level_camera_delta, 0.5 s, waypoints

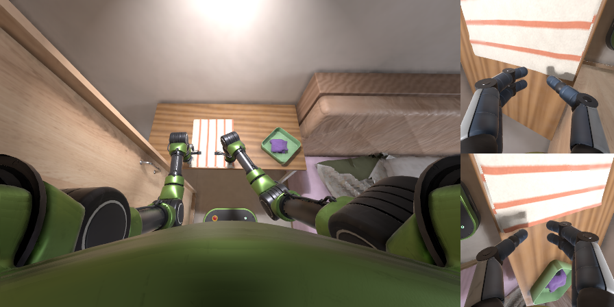R 2 914 400, 1 90 43, 1 -43 90, 30, tips 0 -24 145, 12 23 147, -12 23 147. L -241 915 404, 0 91 42, -1 42 -91, 30, tips 0 24 145, 12 -23 146, -12 -23 146. Base. Head 0 66. Camera 1789, 0 91 41, 100 0 0

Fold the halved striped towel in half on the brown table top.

R496540509500500501500t500500500i500500500m500501500 L499540511t500500500i500499500m500499501 B500500500 E500500
